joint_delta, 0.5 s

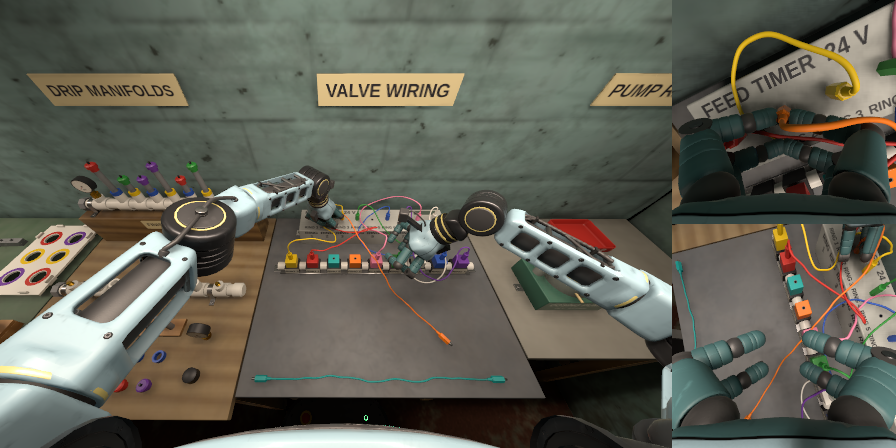R joints 42 62 -50 120 86 -65 62, 438 -135 189, 15 56 -82, 96 -27 0, 32, tips 19 -24 111, 19 24 110, -19 24 110, -19 -24 111. L joints 80 -2 -110 34 97 -56 102, 645 34 76, 24 -10 -96, -43 -90 -1, 5, tips 19 10 106, 19 -12 107, -19 -5 109, -19 4 109. Torso joints 753. Base. Head 0 49. Camera 132 -2 650, 66 0 -75, 0 -100 0

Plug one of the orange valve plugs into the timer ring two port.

R497541463558425409654477t500512495i500485494m500486494r500513493 L500503502503502501498521t500511504i500490502m500486500r500515500 B500500500
